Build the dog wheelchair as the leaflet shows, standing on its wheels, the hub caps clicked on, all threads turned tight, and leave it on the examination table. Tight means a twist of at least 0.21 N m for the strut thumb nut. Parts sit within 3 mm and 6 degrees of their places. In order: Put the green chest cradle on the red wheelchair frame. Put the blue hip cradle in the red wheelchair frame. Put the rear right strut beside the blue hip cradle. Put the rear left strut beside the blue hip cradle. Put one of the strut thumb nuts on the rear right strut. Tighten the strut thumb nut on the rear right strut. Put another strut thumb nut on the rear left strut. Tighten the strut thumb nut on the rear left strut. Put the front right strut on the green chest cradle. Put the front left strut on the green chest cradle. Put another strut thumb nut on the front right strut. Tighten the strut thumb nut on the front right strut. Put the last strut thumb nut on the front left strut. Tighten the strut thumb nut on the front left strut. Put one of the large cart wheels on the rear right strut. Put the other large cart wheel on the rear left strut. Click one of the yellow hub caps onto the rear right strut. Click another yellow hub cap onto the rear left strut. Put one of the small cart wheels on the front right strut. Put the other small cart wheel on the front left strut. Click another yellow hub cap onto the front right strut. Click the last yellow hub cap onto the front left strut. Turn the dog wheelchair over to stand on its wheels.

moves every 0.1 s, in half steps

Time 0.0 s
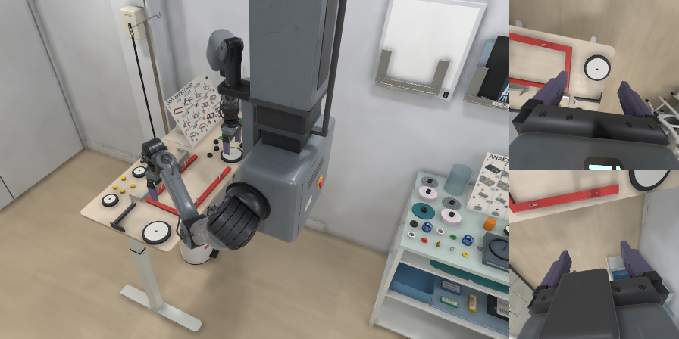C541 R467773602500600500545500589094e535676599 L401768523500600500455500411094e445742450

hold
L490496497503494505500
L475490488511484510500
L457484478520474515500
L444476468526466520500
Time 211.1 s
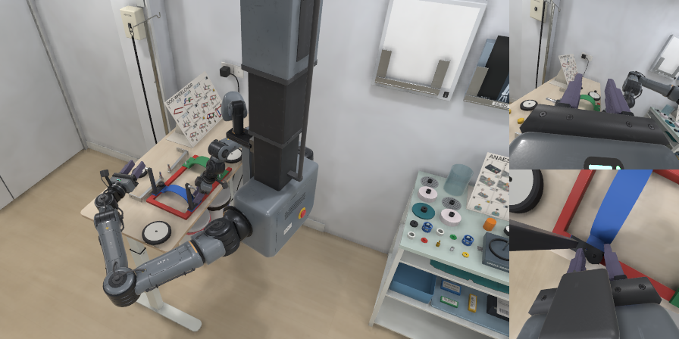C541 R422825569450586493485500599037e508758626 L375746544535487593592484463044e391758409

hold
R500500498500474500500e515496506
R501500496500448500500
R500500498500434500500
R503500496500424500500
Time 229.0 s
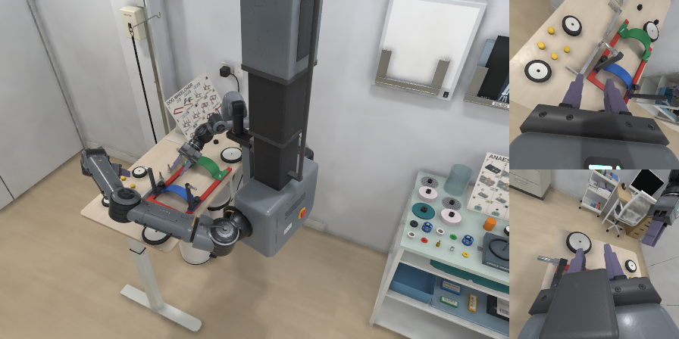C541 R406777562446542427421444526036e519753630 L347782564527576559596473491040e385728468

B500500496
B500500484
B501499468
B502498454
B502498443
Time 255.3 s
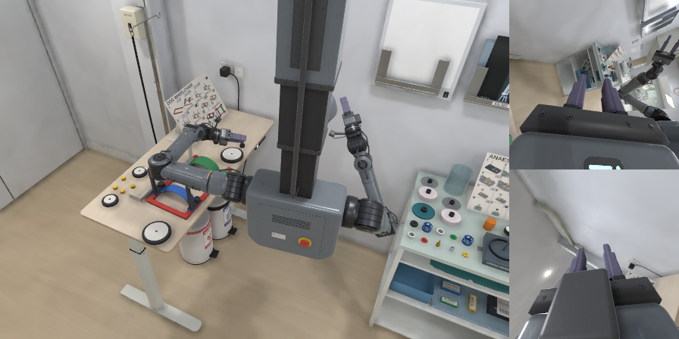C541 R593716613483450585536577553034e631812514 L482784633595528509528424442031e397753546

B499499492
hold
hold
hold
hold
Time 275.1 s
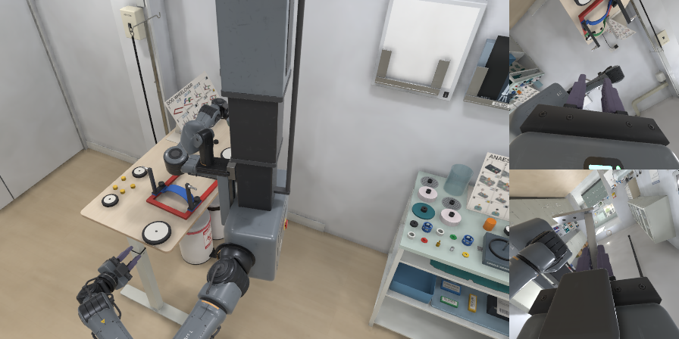C541 R494739591580513441559464572015e415743543 L387773451531520593441428535031e429759338

B500507537
B500506532
B501504526
B501503520
B500502514
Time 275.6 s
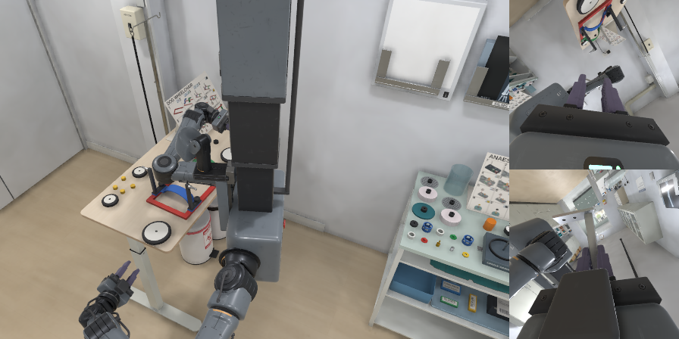C541 R480738587585513450551464578015e406743531 L388773437521520596437428529031e443759328

B500502508
hold
hold
hold
hold
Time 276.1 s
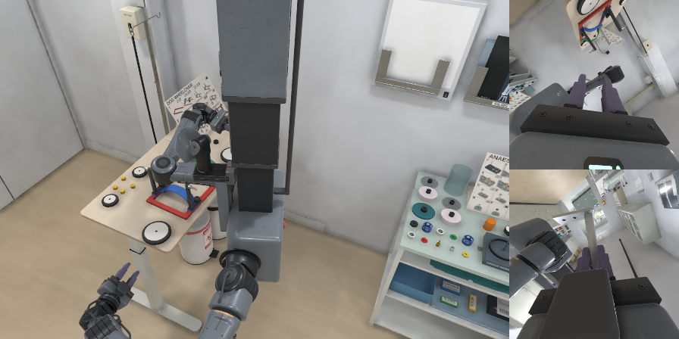C541 R479738587586513450551464578015e405743529 L389773436521520596437428529031e445759327

hold
hold
hold
R489524519499498510500
R476550539499494522500
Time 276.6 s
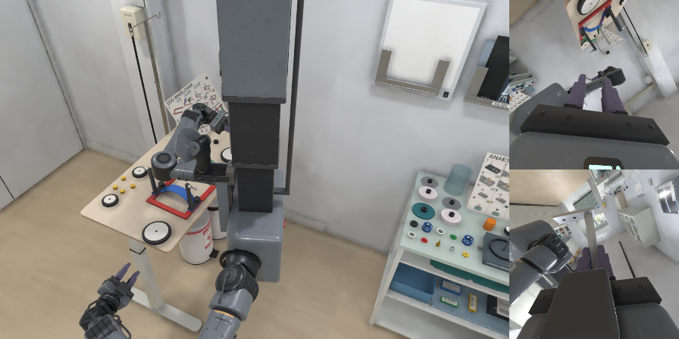C541 R478742590586517451552467579015e405739529 L389773436521520596437428529031e445759327

R464568556498492530500
R454580566497492534500
R450588572499492534500
R450590572500492532500
R452594568498492530500
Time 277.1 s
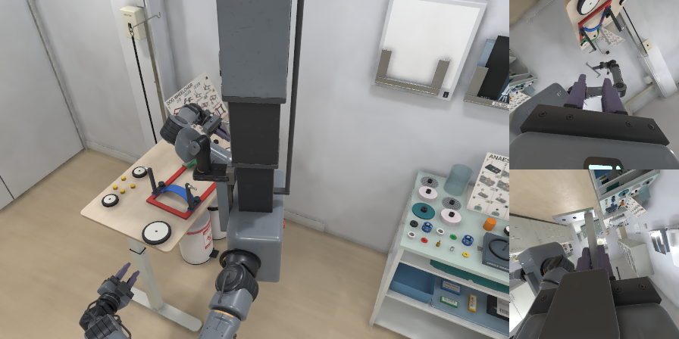C541 R465765608580541457553484583015e418708546 L389773436521520596437428529031e445759327

R457598565498492530500
R459602559498494528500
R464604554500494526500
R472600542501494524500
R479592531499494520500
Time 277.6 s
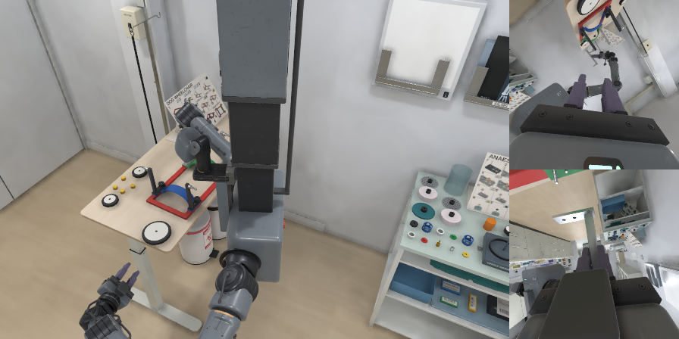C541 R455793622570559461550498587015e429708569 L389773436521520596437428529031e445759327

R489576519500496512500
R499556508499498506500
R502530502500500502500
R502510502
hold
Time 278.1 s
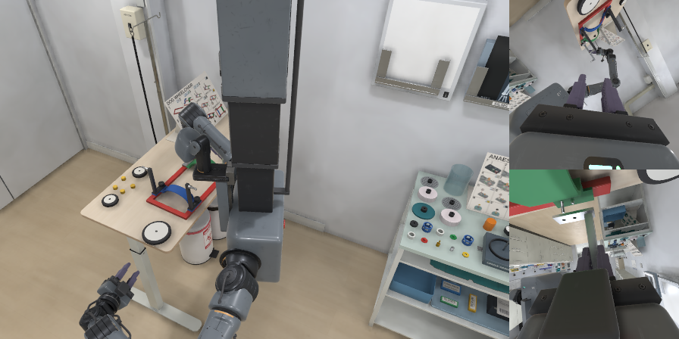C541 R454803624568562462549500587015e431713576 L389773436521520596437428529031e445759327

hold
R500502500
R500504502498502498500
R502506502
R502508502
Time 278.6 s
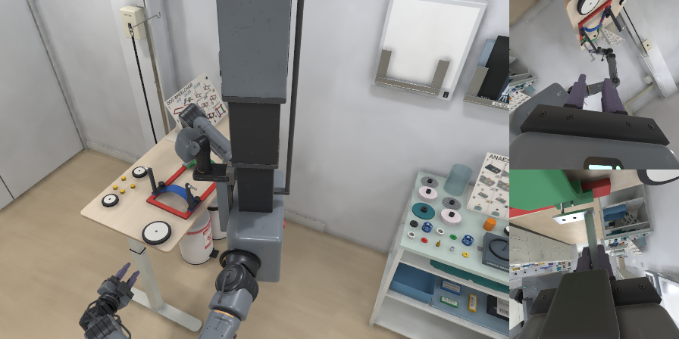C541 R454804624568561461550500587015e430714577 L389773436521520596437428529031e445759327

R500510500
R500510500
R500506500
R500502500
hold
hold
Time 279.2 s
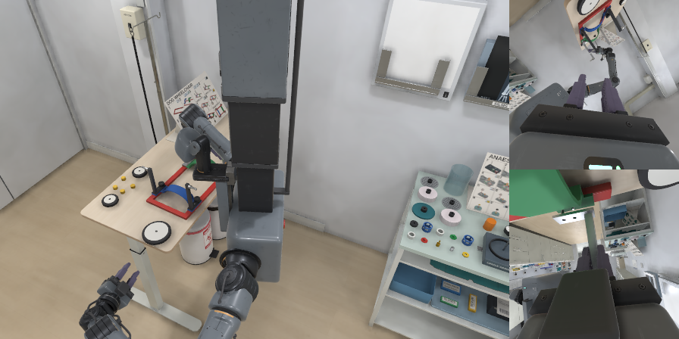C541 R454806624568561460550500587015e430715577 L389773436521520596437428529031e445759327

R500510500
R500520500500500500519
R500520500
R500514500
R500508502
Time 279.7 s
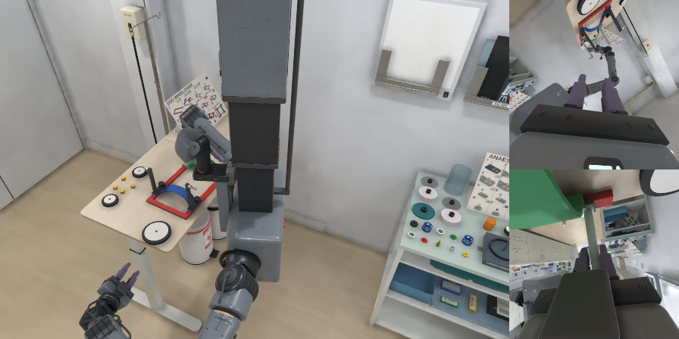C541 R454810624568561460550500587029e430717579 L389773436521520596437428529031e445759327

hold
hold
hold
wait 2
R482478510
R464458523500498502500
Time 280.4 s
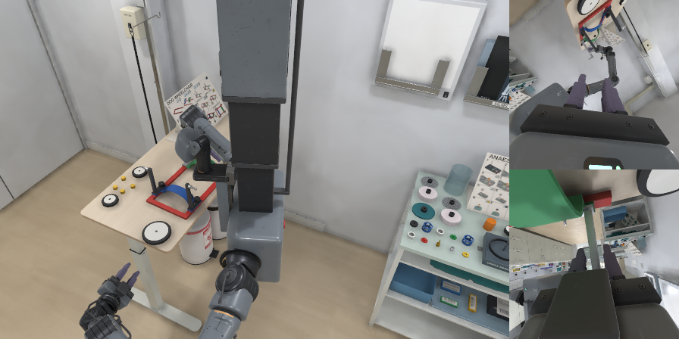C541 R451807626568562461550500587034e430717579 L389773436521520596437428529031e445759327

R465458548499492508500
R478470572497484518504
R499486593498472528500
R517498609500464532509
R533510610501458533500
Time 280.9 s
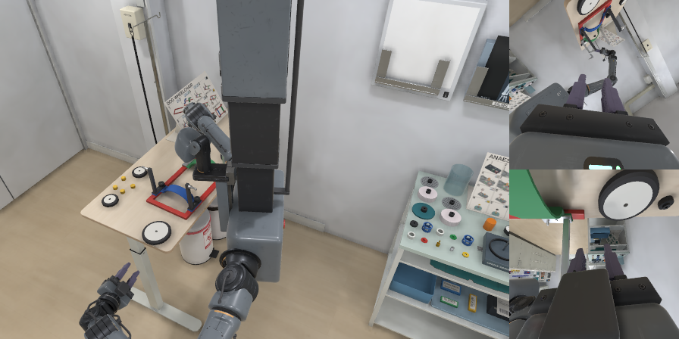C541 R450802650561576475527510596042e435718584 L389773436521520596437428529031e445759327

R548520606503454533511
R557534597504454529500
R562544591507454523500e526514528
R563552584510456518500e520524527
R562558577510460516500e522532529
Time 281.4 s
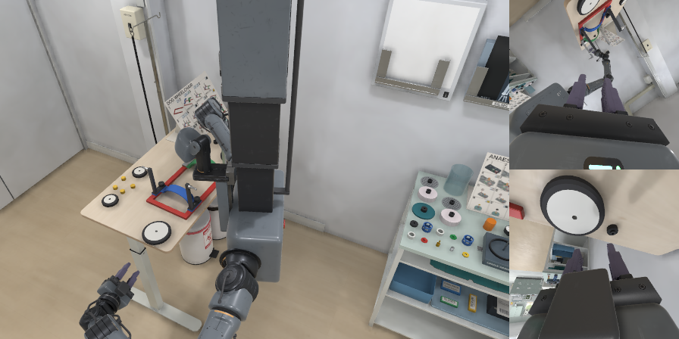C541 R466813675547588502483506598048e444721593 L389773436521520596437428529031e445759327

R555562568509464511500
R548562559509468507500
R533556539507480505500
R519546521504490503500
R509528509
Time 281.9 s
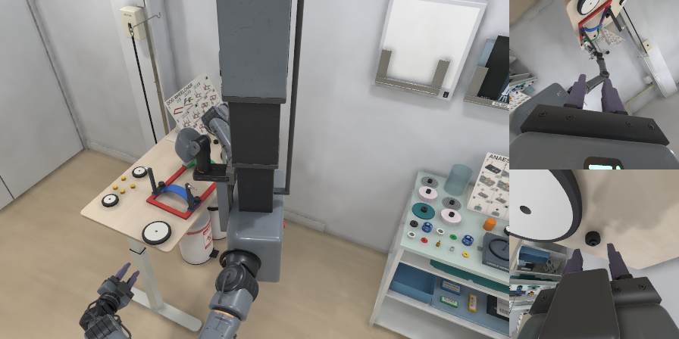C541 R476827686541590515464501593048e449732600 L389773436521520596437428529031e445759327

hold
hold
hold
R500506500
R500514500500500502500
R500520500
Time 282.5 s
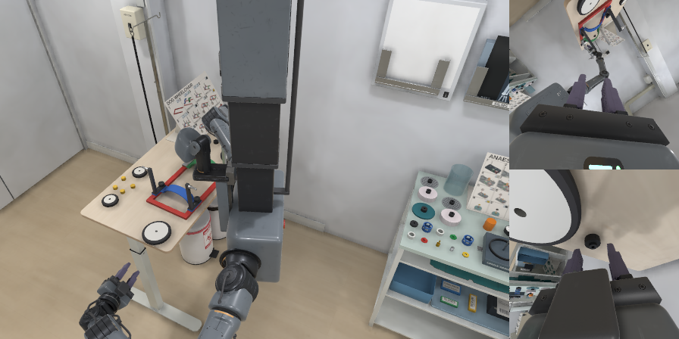C541 R476829686540590516463500593048e450733601 L389773436521520596437428529031e445759327

R502522500502498500460
R504520501502500500460
R502516500500500500460
R502508500
hold
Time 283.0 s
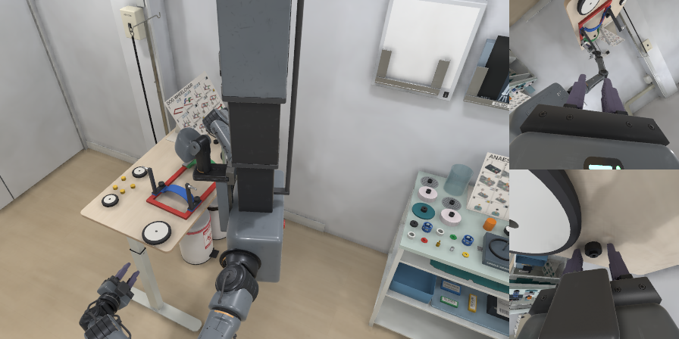C541 R477834686540590517463499593048e450736601 L389773436521520596437428529031e445759327

hold
hold
hold
R500500500500500500462
hold
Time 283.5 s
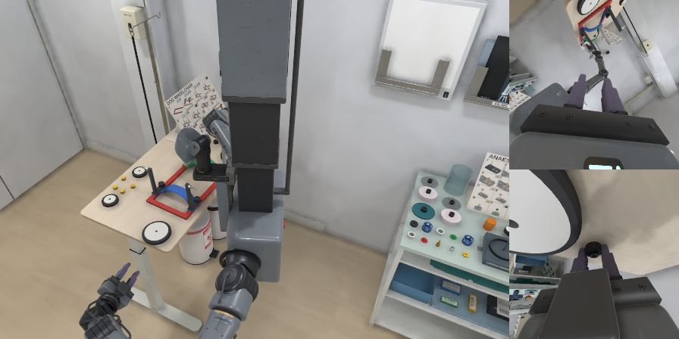C541 R477834686540590517463499593028e450736601 L389773436521520596437428529031e445759327

hold
R502462500500500498500
R504420501503500494500
R506392501510500485500
R514376498518502474500
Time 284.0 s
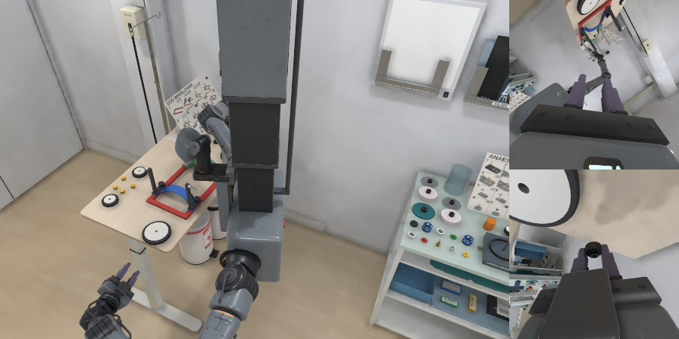C541 R478815686547586522463497593028e446728597 L389773436521520596437428529031e445759327

R517368492521504469500
R518368488519506468500
R518368484519508468500
R519368480520510471500
R518370472520512471500
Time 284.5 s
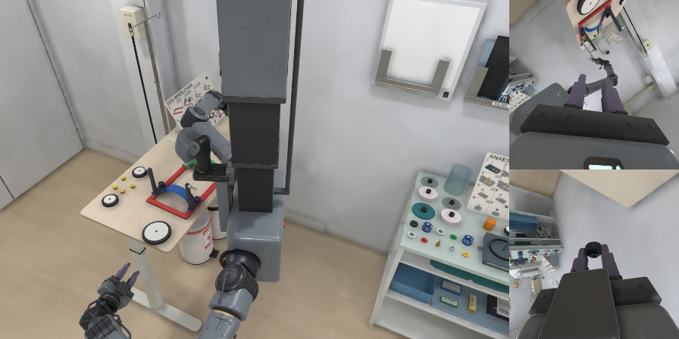C541 R483779682570564532467489594028e431719580 L389773436521520596437428529031e445759327

R519372466518514470500
R518372460520518473500
R518372456520520474500
R517376450520522474500
R516380442520524474500
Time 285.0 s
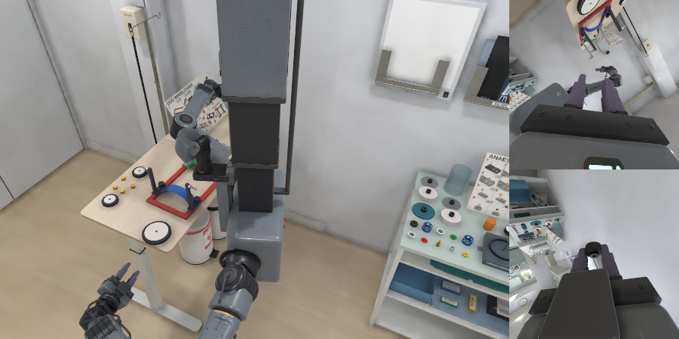C541 R488743669588538527480478596028e421720567 L389773436521520596437428529031e445759327

R513384433521524477500
R512388429521526477500
R509390422521528479500
R508394416523530479500
R505400410523532481500
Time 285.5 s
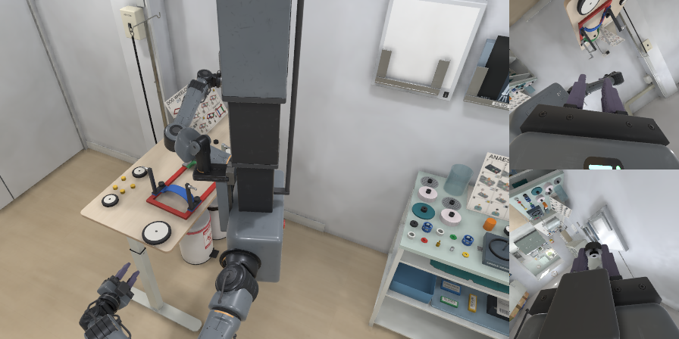C541 R490713648598516509498461592028e414726558 L389773436521520596437428529031e445759327

R499406405525532481500
R494412398525532481500
R491418392525534483500
R486424387527534484500
R482432384529534484500
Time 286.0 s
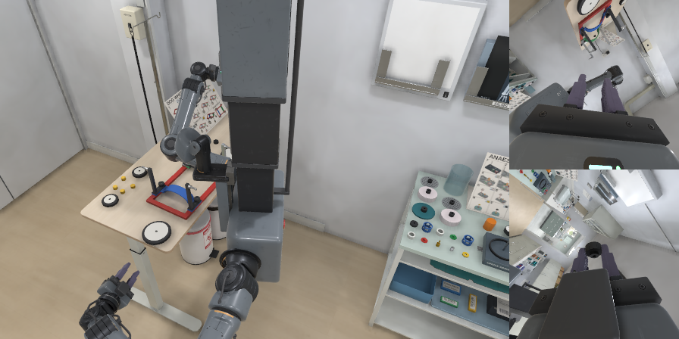C541 R487690618598501480516438577028e411737556 L389773436521520596437428529031e445759327

R474440381529536484500
R468446380531536484500
R462454380531536482500
R457464377531536482500
R450474378533534482500
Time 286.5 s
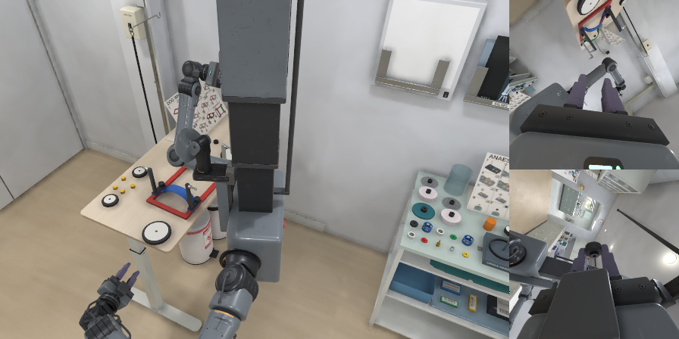C541 R477677584587497450525416548028e414755566 L389773436521520596437428529031e445759327

R444482379535534481500
R436492382535534479500
R430502383535534479500
R427512389536534477500
R422520392538534475500
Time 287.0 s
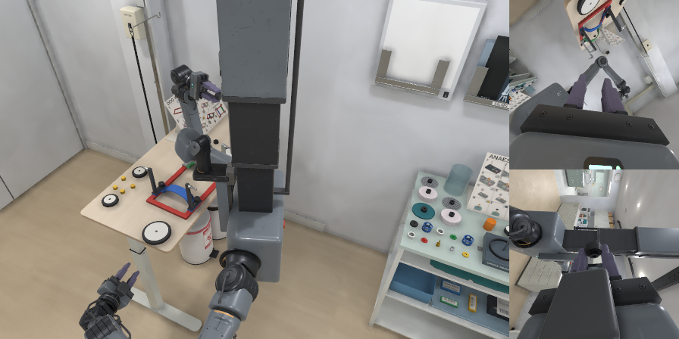C541 R458678552568503427515402510028e431766587 L389773436521520596437428529031e445759327

R417532400538532473500
R412542407537532469500
R411554415535532467500
R412562423535532465500
R414570435534530462500
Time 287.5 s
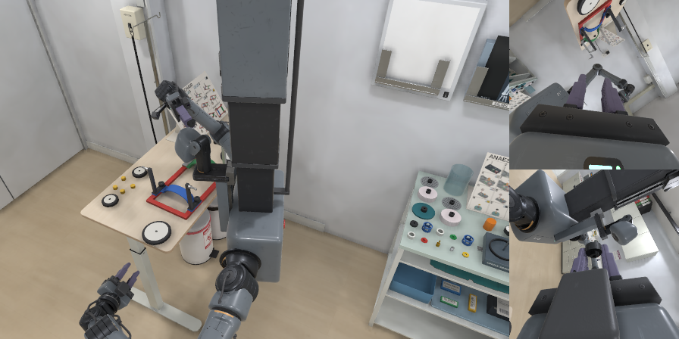C541 R434692528549512414481405476028e456755605 L389773436521520596437428529031e445759327

R419576446532528462500 L501498506500500502500
R420586454530528460500 L504490531500504512500
R423596461528528456500 L508478562503508525506
R428604470527528453500 L508466586504510531500
R435610477527526451500 L510460600503512533510
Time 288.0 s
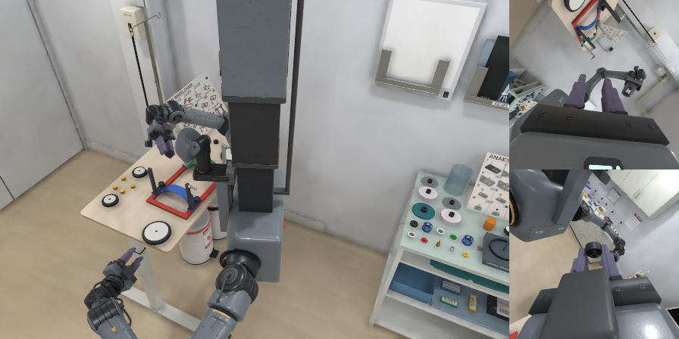C541 R413718517535517408437431463028e464745608 L391767451523522595454417530031e437761331

R444614484523524451500 L512460605503510533500
R453618489521524448500 L513460607504508531513
R465618493517522448500 L515464609502508529500e425492562
R472608498515518454500 L514470603502508527500e428484565
R484566500508510473500 L507482564502504516500
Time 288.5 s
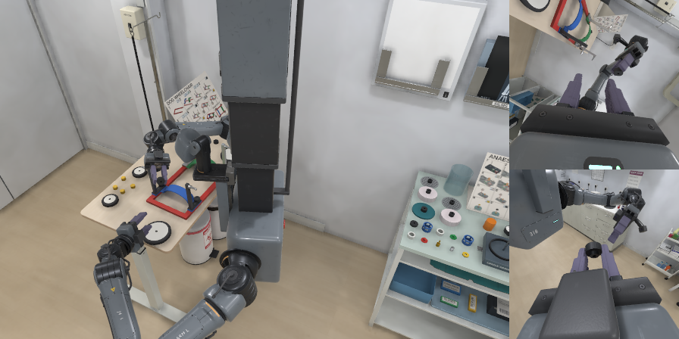C541 R402749515526518405408474470028e465749608 L395758480525526593481407531044e417760348

R496520501503504492500 L501496518
hold
L500500498500500500500
R498502500500500498500 L501498508500502502500
R496524501501504490500 L505494549503504510500
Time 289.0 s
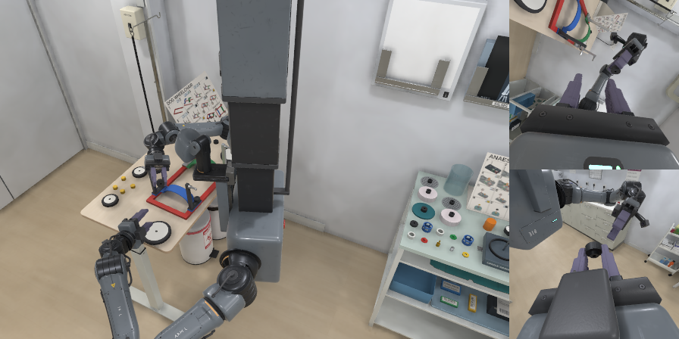C541 R402750515526518405407477471028e465749608 L395758482525526593483406531044e415760350

R494548501503506480500 L514488591503506521500
R495554503503508476500 L518490601501506522500
R495548503503508478500 L517498591501506518500
R498528502502504488500 L515506569501504510500
L513510550501500504500
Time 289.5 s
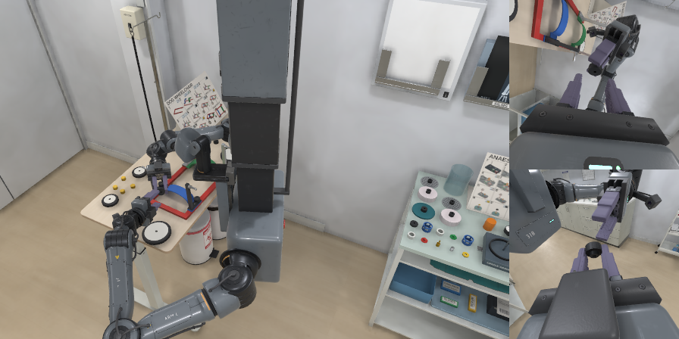C541 R401761516523516404403493475028e466753609 L400757506526528592499404529044e402758369

L506508527
hold
R500500498
hold
hold
hold
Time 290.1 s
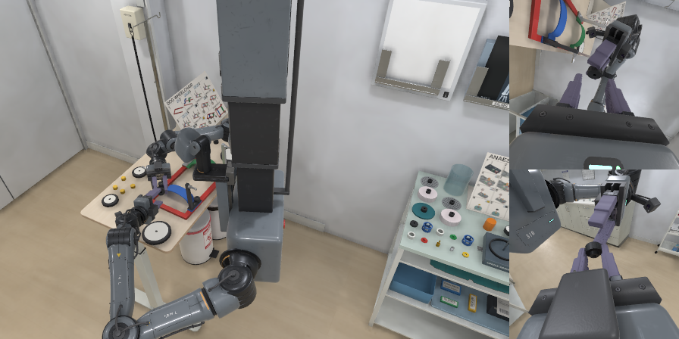C541 R401761516523516404403493475028e466753609 L400757508525528593499404529044e401759372

L498498500
hold
hold
hold
L503504510498500500500
L505506519496502501500
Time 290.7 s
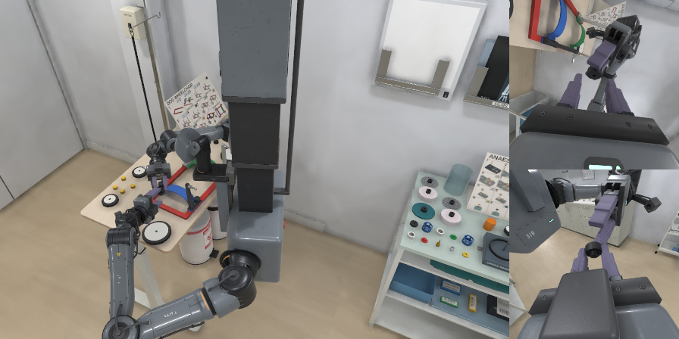C541 R401761515523516404403493475028e466753609 L400758508525528593499404529044e401759373

L506508527
L508510529500500500460
L507510525500500498460
L505506519500500500460
L503502510
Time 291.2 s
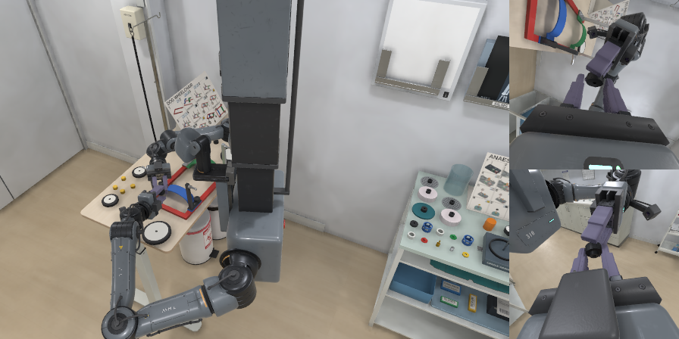C541 R401761516523516404403493475028e466753609 L402760515526529592500405530030e399759379

L502500502500500500470
hold
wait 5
R500500500500500500516
hold
hold
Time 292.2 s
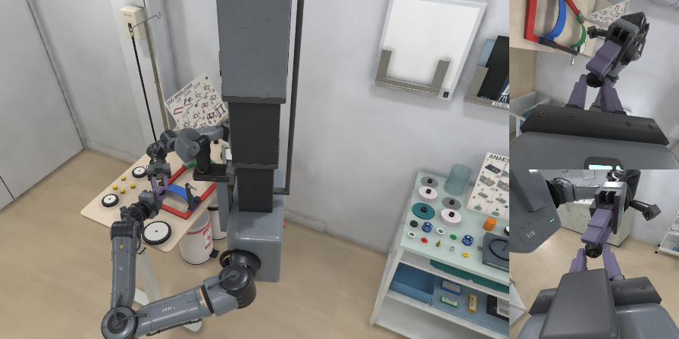C541 R401761516523516404403493475039e466753609 L403760515526529592500405530028e399759379

hold
hold
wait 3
R492494531
R486486557
R497470552497500510500 L500500502
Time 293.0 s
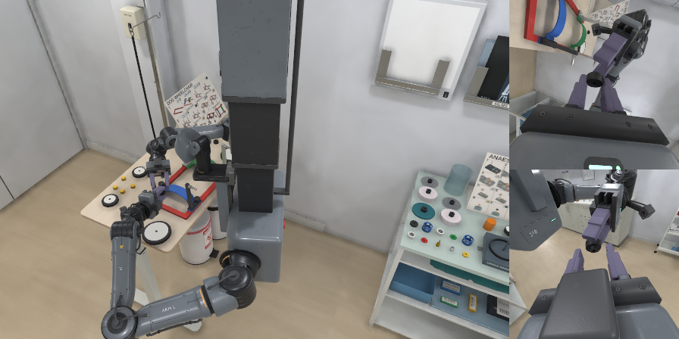C541 R399760522523516404403493475044e467751609 L403760515526529592500405530028e399759379

R512460532493498519500
R512474514494498513500
R504490503 L500496498
L497472495503498492500
L495446493506496485500e501490494
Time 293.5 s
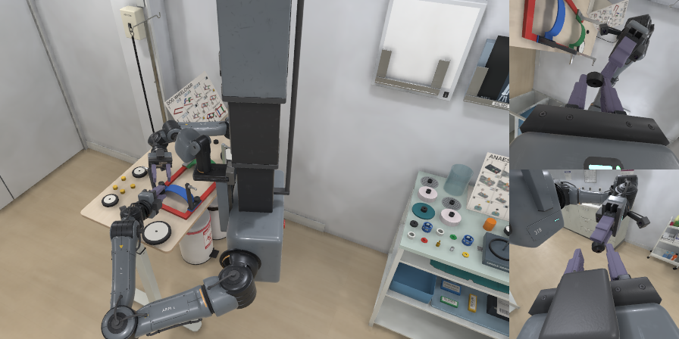C541 R401754526523515404405483475044e470750610 L402757515526528592497404529028e399759379

L493434489509496481500e501490492
L494422483511496479500e504496488
L496408473510496471500e504496486
L495392465509496463500e506494483
Re502494500 L496388453508496459500e505492477
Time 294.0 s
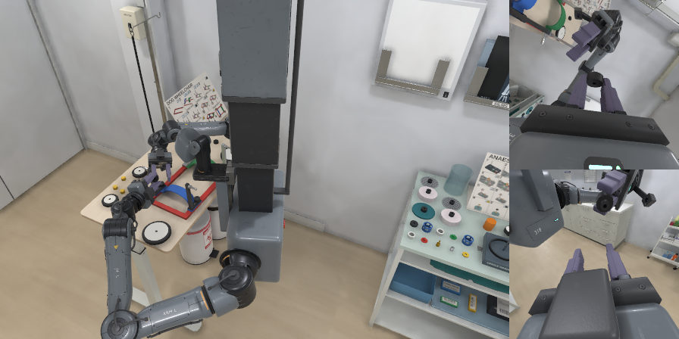C541 R401754526523514404405483475044e470750610 L401733509527513595472406521028e400757375

L496390443506496456500
L493400434501496450500
L492416428496494445500
L488436426492492444500
L484458429487490446500
